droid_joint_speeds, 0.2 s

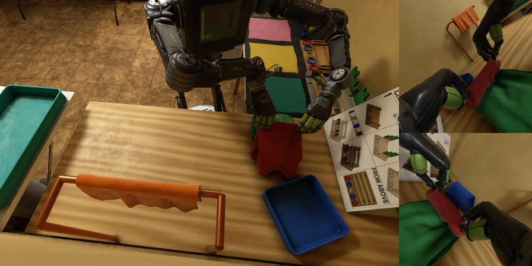R joints 92 5 -109 107 37 -88 112, 467 66 148, 24 0 -97, 97 1 24, 0, tips 19 45 122, 24 61 127, 4 56 125, -13 50 122, -28 52 109. L joints 63 61 -75 93 123 -33 -56, 531 196 145, 21 -34 -92, -47 79 -40, 0, tips 12 -45 121, 20 -60 126, 4 -58 124, -13 -53 122, -28 -56 109. Torso joints 444. Base. Camera 801 -332 812, -49 18 -86, 34 94 0

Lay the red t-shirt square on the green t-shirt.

[-0.09, -0.08, -0.06, 0.04, -0.12, -0.11, 0.13, 1.00, 0.000, 0.000, 0.000, 0.000, 0.000, 0.000, 0.000, 0.000, 0.000, 0.000, 0.000, 0.000, 0.000, 0.000, 0.000, -0.17, 0.10, 0.07, 0.09, 0.10, 0.07, -0.16, 1.00, 0.000, 0.000, 0.000, 0.000, 0.000, 0.000, 0.000, 0.000, 0.000, 0.000, 0.000, 0.000, 0.000, 0.000, 0.000, 0.000, 0.000, 0.000, 0.00]
